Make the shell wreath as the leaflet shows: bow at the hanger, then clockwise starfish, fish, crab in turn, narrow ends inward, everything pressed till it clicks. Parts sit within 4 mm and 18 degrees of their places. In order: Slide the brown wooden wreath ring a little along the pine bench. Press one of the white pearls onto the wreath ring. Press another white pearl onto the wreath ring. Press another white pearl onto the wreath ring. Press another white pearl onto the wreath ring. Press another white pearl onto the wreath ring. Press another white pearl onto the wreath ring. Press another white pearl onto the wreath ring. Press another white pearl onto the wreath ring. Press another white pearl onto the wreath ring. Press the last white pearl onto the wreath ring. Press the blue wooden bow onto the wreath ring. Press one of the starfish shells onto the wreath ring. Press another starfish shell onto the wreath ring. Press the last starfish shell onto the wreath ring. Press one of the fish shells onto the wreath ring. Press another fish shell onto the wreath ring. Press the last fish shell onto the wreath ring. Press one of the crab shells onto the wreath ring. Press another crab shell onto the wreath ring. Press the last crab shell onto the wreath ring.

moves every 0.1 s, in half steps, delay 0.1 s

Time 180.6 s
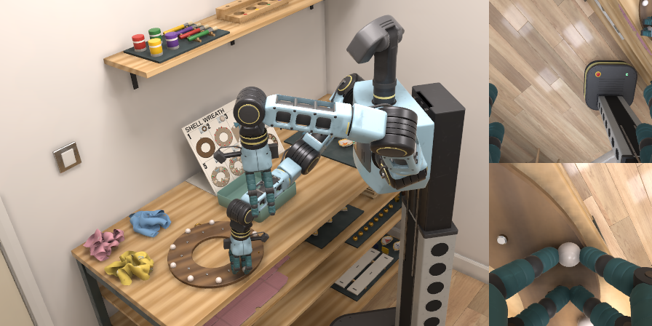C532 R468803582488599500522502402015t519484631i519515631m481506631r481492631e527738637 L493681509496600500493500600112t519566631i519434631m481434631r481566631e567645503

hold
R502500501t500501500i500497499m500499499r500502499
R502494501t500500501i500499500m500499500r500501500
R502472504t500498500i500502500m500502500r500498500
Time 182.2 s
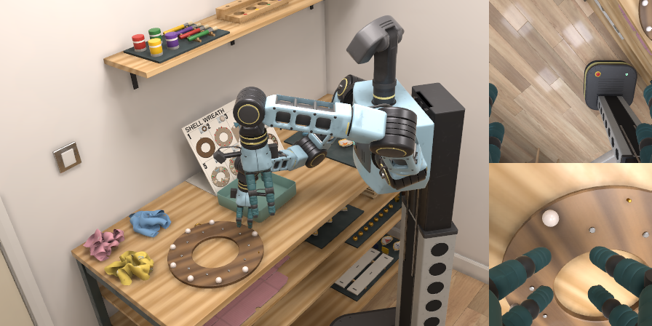C532 R477785628487599503485501401030t518477631i519523631m481523631r481477631e539753673 L493681509496600500493500600112t519566631i519434631m481434631r481566631e567645503

R539498637503532497500
R542498636501532498500
R544498633501532498500
R547498630501532498500e571500568
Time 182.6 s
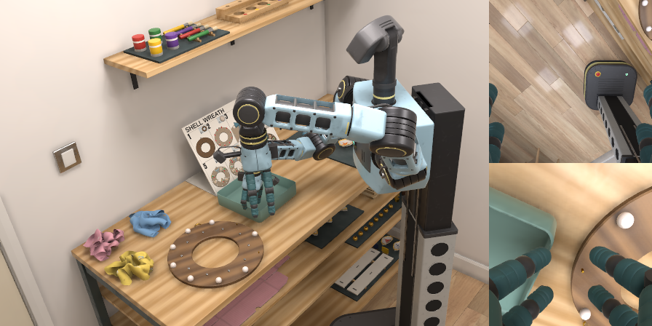C532 R483785650489599505467501406030t518477631i519523631m481523631r481477631e549755687 L493681509496600500493500600112t519566631i519434631m481434631r481566631e567645503

R551500628503532500500
R555500629503530500500
R558502629503530500500
R563500630501530498500
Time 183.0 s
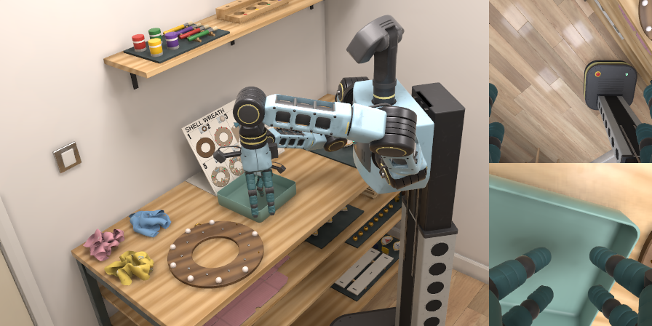C532 R492785671490599507450501413030t518477631i519523631m481523631r481477631e563754698 L493681509496600500493500600112t519566631i519434631m481434631r481566631e567645503

R565500629501532498500e591480543
R568500626501532498500e593482531
R570502623503532500500
R574498618504532498500
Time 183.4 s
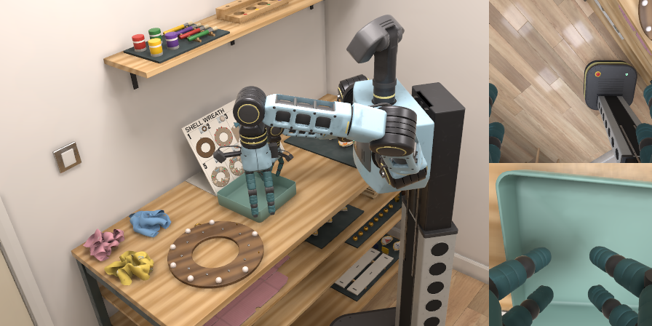C532 R503785692492599508436501424030t518477631i519523631m481523631r481477631e579750705 L493681509496600500493500600112t519566631i519434631m481434631r481566631e567645503

R575496617504532498500
R579496615501532498500
R584498613501532498500
R588500611503532500500
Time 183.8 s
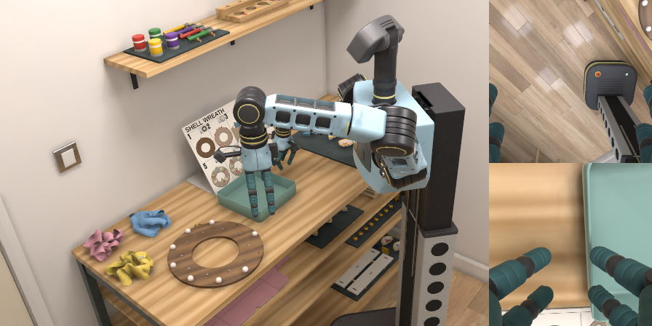C532 R516785711494599510423501437030t518477631i519523631m481523631r481477631e594747705 L493681509496600500493500600112t519566631i519434631m481434631r481566631e567645503

R591502607504532498500
R591500607504532498500
R593500605501532498500
R594500606501532498500
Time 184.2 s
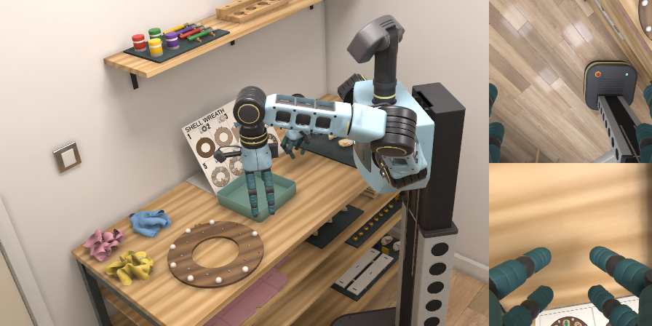C532 R529785727495599512414502450030t518477631i519523631m481523631r481477631e602745702 L493681509496600500493500600112t519566631i519434631m481434631r481566631e567645503

R597500606501532498500
R601500604501532498500
R605498599503532500500
R606498595503532500500
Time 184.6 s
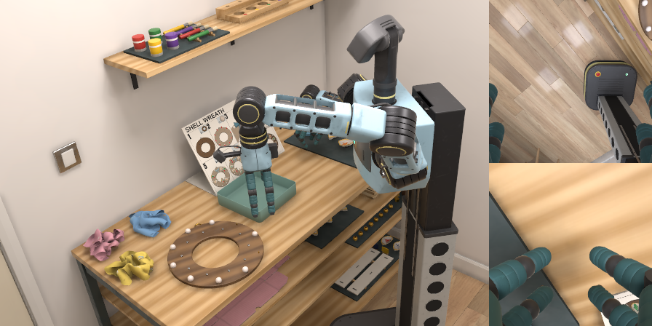C532 R545785744498599512406502466030t518477631i519523631m481523631r481477631e609743699 L493681509496600500493500600112t519566631i519434631m481434631r481566631e567645503

R608500592503532500500
R611500589501530498500
R613502586501530498500
R615502584501532498500
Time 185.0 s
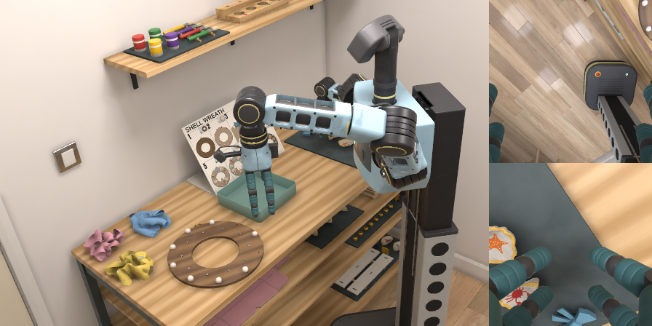C532 R565785761500599512401502485030t518477631i519523631m481523631r481477631e614740698 L493681509496600500493500600112t519566631i519434631m481434631r481566631e567645503

R616500583501532498500
R615500580501532498500
R615500577503532500500
R615500571503532500500
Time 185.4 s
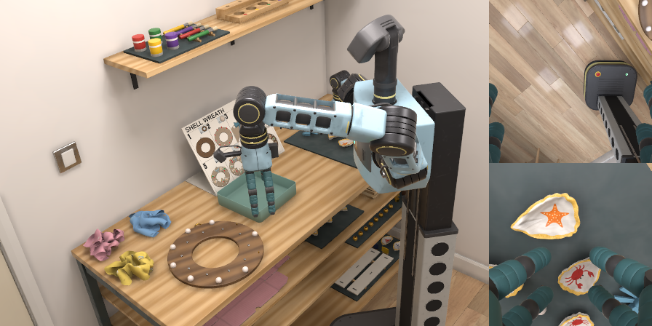C532 R584785775503599511400502504030t518477631i519523631m481523631r481477631e616737701 L493681509496600500493500600112t519566631i519434631m481434631r481566631e567645503

R609500562504530498500
R577500541503522497500
R542500521
hold
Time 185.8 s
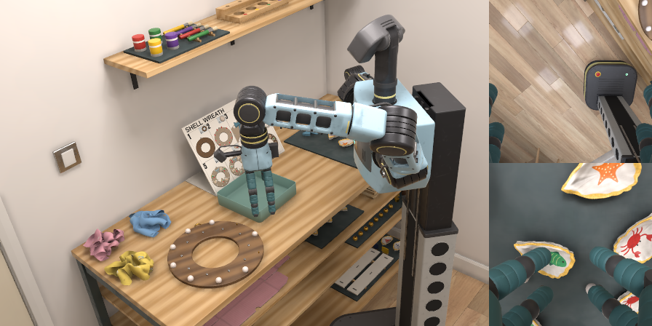C532 R598785783505599512402503517030t518477631i519523631m481523631r481477631e616734703 L493681509496600500493500600112t519566631i519434631m481434631r481566631e567645503

hold
hold
hold
hold
R501500498
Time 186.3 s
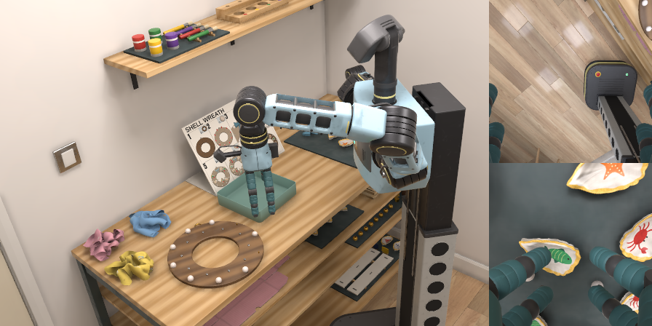C532 R598785783505599512402503518030t518477631i519523631m481523631r481477631e616734703 L493681509496600500493500600112t519566631i519434631m481434631r481566631e567645503

R501500496
hold
hold
hold
R522508510500506500500
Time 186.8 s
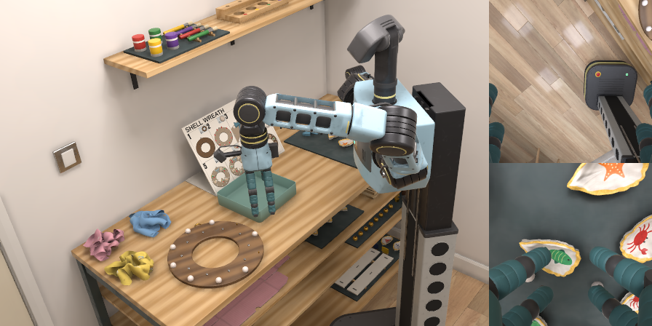C532 R598785783505599512402503518030t518477631i519523631m481523631r481477631e616734703 L493681509496600500493500600112t519566631i519434631m481434631r481566631e567645503

R541516520500512500500
R539514518
R522508510
hold
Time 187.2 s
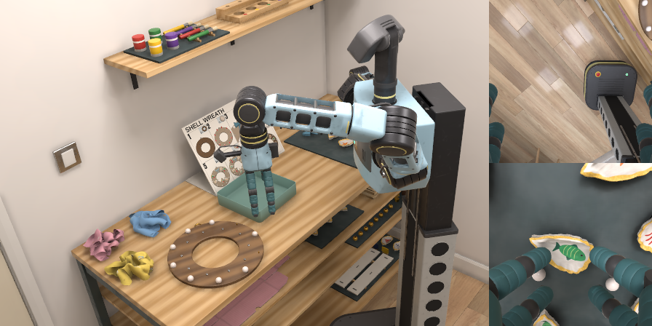C532 R603787785506599512403503523030t518477631i519523631m481523631r481477631e615733704 L493681509496600500493500600112t519566631i519434631m481434631r481566631e567645503

hold
hold
hold
B497497500
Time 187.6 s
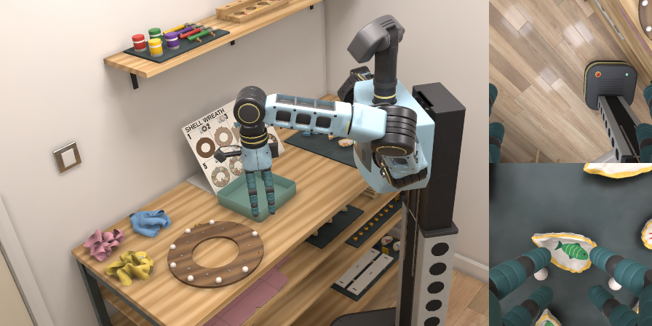C532 R604788785506599512403503523030t518477631i519523631m481523631r481477631e615733705 L493681509496600500493500600112t519566631i519434631m481434631r481566631e567645503

B487489500
B475479500
B467473500
B467474500
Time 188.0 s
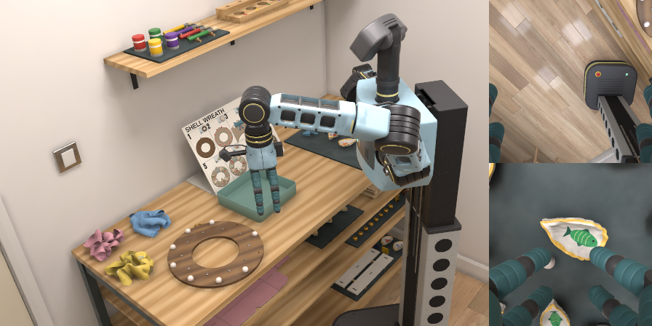C532 R611787793506599512403503523030t518477631i519523631m481523631r481477631e623733712 L500682516496600500493499600112t519566631i519434631m481434631r481566631e575645511

B475480500
B488490500
hold
hold
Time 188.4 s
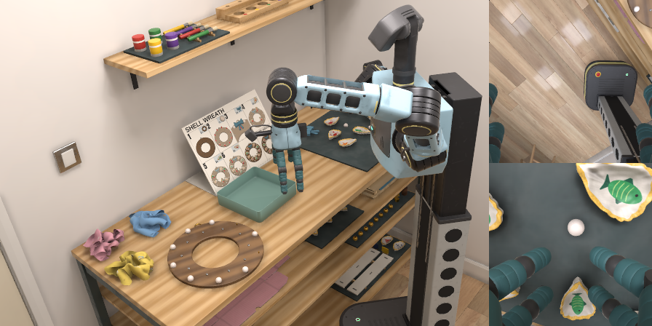C532 R619788800506599512403503523030t518477631i519523631m481523631r481477631e630733718 L508680524495600500493500600112t519566631i519434631m481434631r481566631e580645517

hold
hold
hold
hold
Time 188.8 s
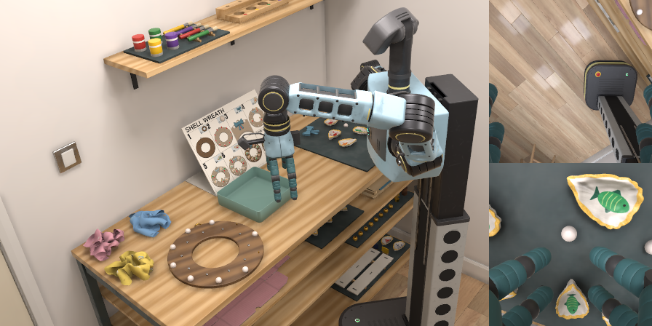C532 R618788799506599512403503523030t518477631i519523631m481523631r481477631e629733718 L507681523496600500493500600112t519566631i519434631m481434631r481566631e581645517

hold
hold
hold
hold
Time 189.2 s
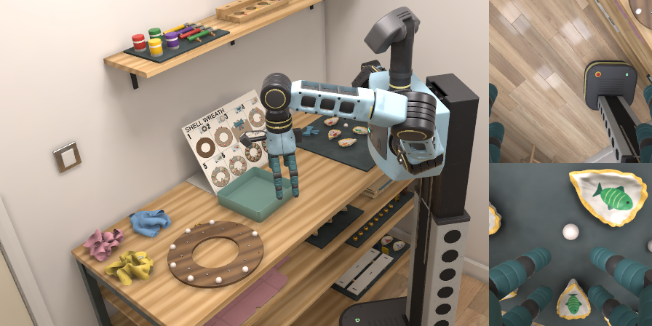C532 R617788799506599512403503523030t518477631i519523631m481523631r481477631e629733718 L507681523496600500493500600112t519566631i519434631m481434631r481566631e581645517

hold
hold
R502512501
R500526503
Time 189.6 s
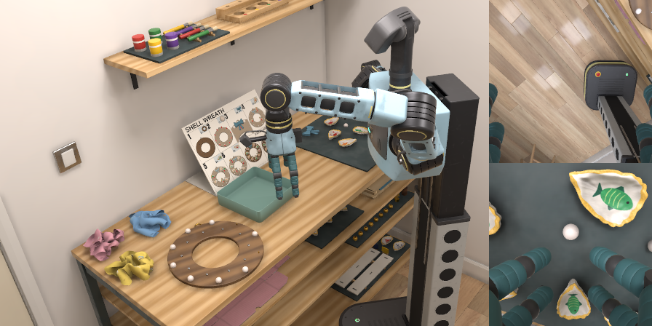C532 R618788799506599512403503523030t518477631i519523631m481523631r481477631e629733718 L507681523496600500493500600112t519566631i519434631m481434631r481566631e581645517

R499536502500500503500
R499536502
R500526500
hold
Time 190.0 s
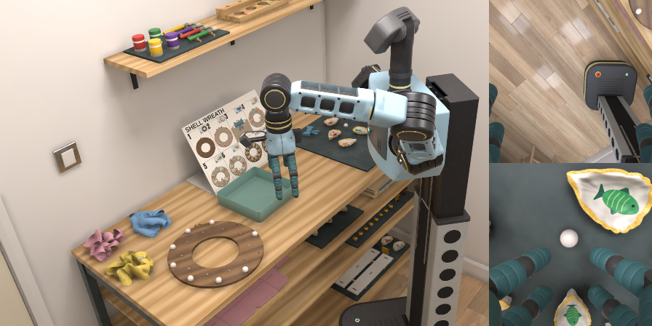C532 R617794800505599512403502523030t518477631i519523631m481523631r481477631e627735719 L507681523496600500493500600112t519566631i519434631m481434631r481566631e581645517

hold
hold
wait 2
R503520505
R506540512498500499500
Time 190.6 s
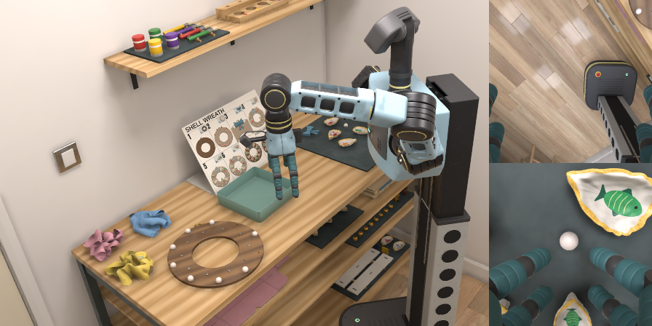C532 R617795800505599512403502523030t518477631i519523631m481523631r481477631e627735719 L507681523496600500493500600112t519566631i519434631m481434631r481566631e581645517

R506550512
R504544508
R502530501
R501518498
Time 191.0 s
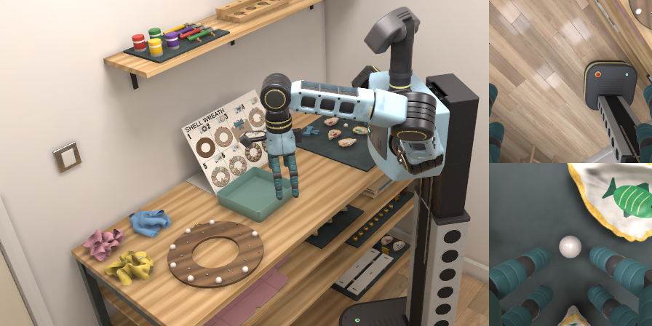C532 R618802802505599511403503523030t518477631i519523631m481523631r481477631e623736721 L507681523496600500493500600112t519566631i519434631m481434631r481566631e581645517

hold
hold
hold
hold
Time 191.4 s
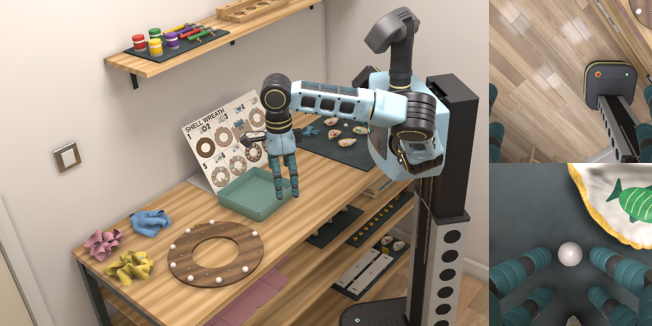C532 R618804802505599511403503523030t518477631i519523631m481523631r481477631e623736721 L507681523496600500493500600112t519566631i519434631m481434631r481566631e581645517

Rt500504500i500495500m500495500r500504500
R501500498
Rt500504500i500495500
Rt500504500i500495500m500495500r500504500
Rt500504500i500495500m500495500r500504500
Rt500504500i500495500m500495500r500504500
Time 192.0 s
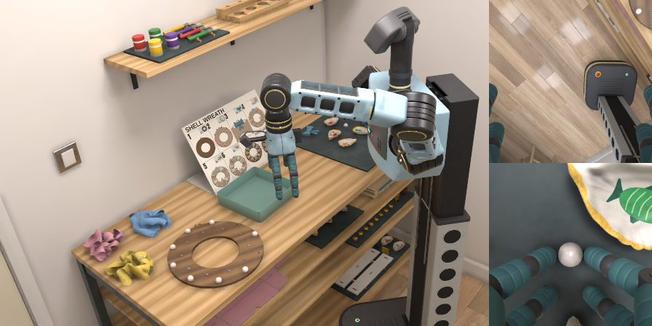C532 R618804802505599511403503523020t518482631i519518631m481518631r481481631e623736721 L507681523496600500493500600112t519566631i519434631m481434631r481566631e581645517

Rt500499500i500499500m500495500r500504500
Rt500499500m500495500r500504500
Rm500495500r500504500
Rm500495500r500504500
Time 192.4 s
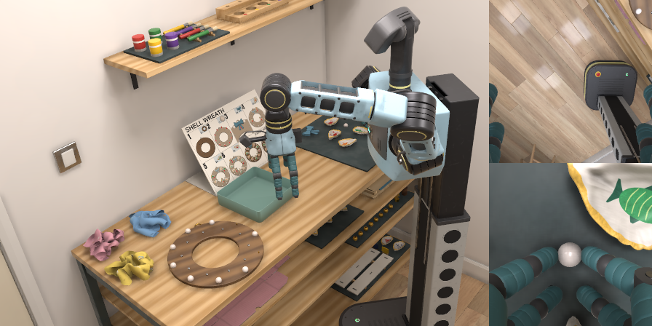C532 R618804802505599511403503523018t518482631i519516632m481512631r481486631e623736721 L507681523496600500493500600112t519566631i519434631m481434631r481566631e581645517

Rm500495500r500504500
Rm500495500r500504500
Rm500496500r500501500
Rt500502500i500495499m500498499r500501500
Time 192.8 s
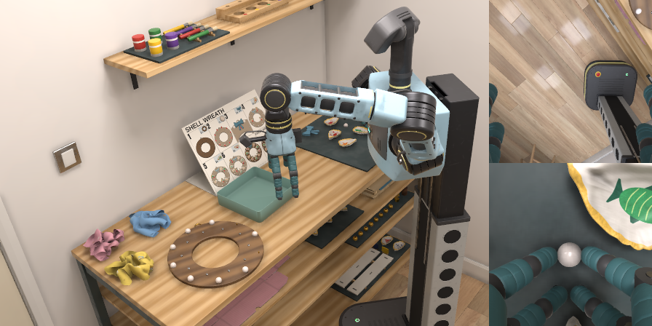C532 R618804802505599511403503523018t518482631i519516632m481506631r481490631e623736721 L507681523496600500493500600112t519566631i519434631m481434631r481566631e581645517

Rt500502499
Rt500503499r500502499
R500496500m500499499
R503482500
